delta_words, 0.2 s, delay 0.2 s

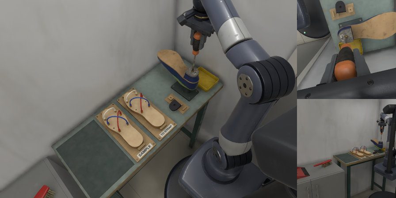R 152 552 618, -1 100 -1, -72 0 69, 29. Base. Camera 884, -6 83 55, 100 7 0

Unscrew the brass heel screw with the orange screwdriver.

R right 2 up 2 near 1 tipaway 0 close 29
